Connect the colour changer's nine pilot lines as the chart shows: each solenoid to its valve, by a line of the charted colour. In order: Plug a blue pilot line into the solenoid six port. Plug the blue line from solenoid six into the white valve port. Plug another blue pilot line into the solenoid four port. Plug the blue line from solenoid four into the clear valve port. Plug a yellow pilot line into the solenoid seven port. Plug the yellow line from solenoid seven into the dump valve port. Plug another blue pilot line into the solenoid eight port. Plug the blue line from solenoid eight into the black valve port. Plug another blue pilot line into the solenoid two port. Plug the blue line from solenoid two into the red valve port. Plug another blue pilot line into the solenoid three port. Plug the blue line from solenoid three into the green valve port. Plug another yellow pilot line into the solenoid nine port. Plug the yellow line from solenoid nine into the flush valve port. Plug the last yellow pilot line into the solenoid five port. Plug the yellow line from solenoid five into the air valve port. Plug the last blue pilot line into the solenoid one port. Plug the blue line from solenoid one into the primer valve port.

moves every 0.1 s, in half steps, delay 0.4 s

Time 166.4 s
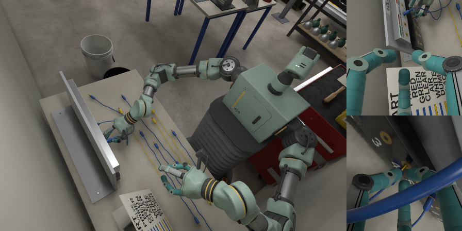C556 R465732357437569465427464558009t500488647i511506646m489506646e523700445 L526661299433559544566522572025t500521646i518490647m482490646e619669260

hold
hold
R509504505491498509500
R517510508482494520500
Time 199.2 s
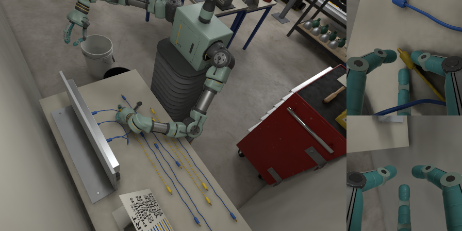C556 R408682459467577446407463504026t500479647i518511647m482511646e445666553 L474750409456563565589539522025t500520646i518489647m482489647e570721378

L527454474
L522448499
L506458532t500499500
L483484559e474510515
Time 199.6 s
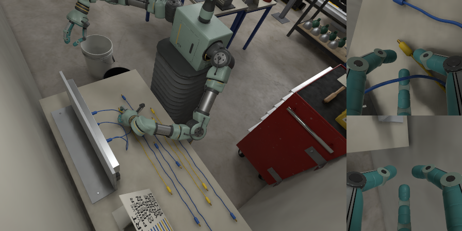C556 R408682459467577446407463504026t500479647i518511647m482511646e445666553 L479744402456563564589539522028t500523647i518489647m481489647e573717373

L468524564e460530537
L462558549
L469572524
L479568507
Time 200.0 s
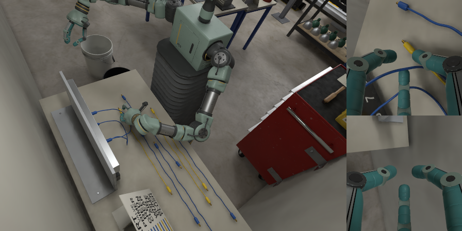C556 R408682459467577446407463504026t500479647i518511647m482511646e445666553 L481738402456563564589539522027t500521647i518489647m481489647e576714370

L490548499
L496526497
L500508498
hold
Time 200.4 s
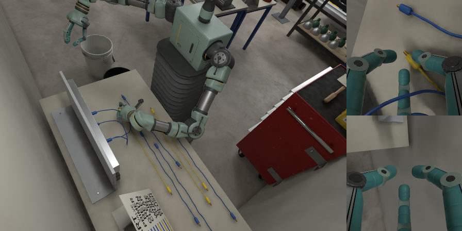C556 R407682459467577446407463504026t500479647i518511647m482511646e445666553 L475746410457563565589539522026t500521647i518489647m481489647e571718375

Lm500501500
Lt500503501
Lt500498501i496503500m503503500
L502506500t500497501i495503500m504503500
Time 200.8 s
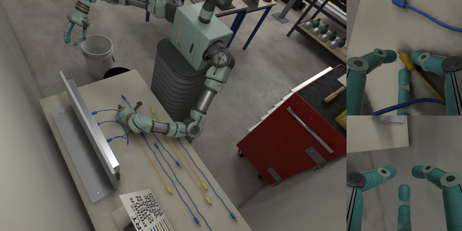C556 R408682459467577446407463504026t500479647i518511647m482511646e445666553 L474750409456563565589539522025t500519646i518489647m482489647e570721378

L502508500t500496501m504503500
L502506500t500496501i495503500m504503500
Lt500499500i497502499m502502499
Lt500496498i492504496m507505496
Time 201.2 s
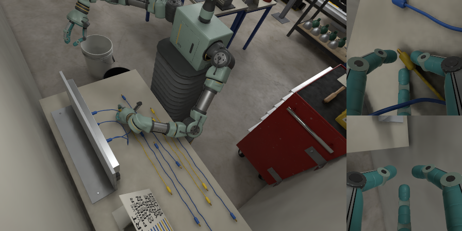C556 R408682459467577446407463504026t500479647i518511647m482511646e445666553 L474750409456563565589539522022t500518646i517490647m483490647e570721378

L502502500t500495498i492505496m508506496
L504492500t500495498
L504478500
L504460500
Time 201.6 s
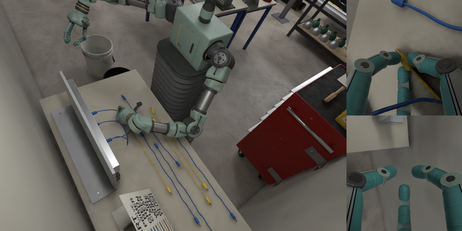C556 R408682459467577446407463504026t500479647i518511647m482511646e445666553 L474751409456563565589539522013t500513646i511493647m487490647e570721378

L502444502t500497499i500499500m504505498
L502444502
L502452504
L502468502t500497499i501500501
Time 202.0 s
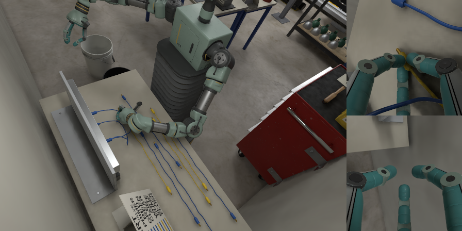C556 R407682459467577446407463504026t500479647i518511647m482511646e445666553 L474750409457563564589539522007t500513646i506497644m488490646e570721378

hold
Lm503505498
hold
hold
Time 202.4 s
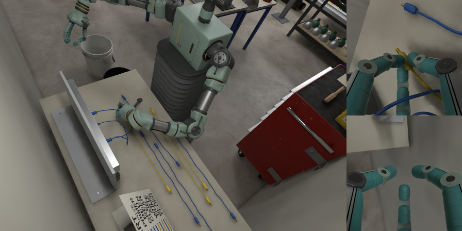C556 R408682459467577446407463504026t500479647i518511647m482511646e445666553 L474741409456563564589539522008t500513647i506496644m488490647e569717374

L506478501t500497499i501499500m502504499
L508458503500498500500m501503499
L517438510496492499500e508480481
L524430515490482497500t500498499i501499501e517478476
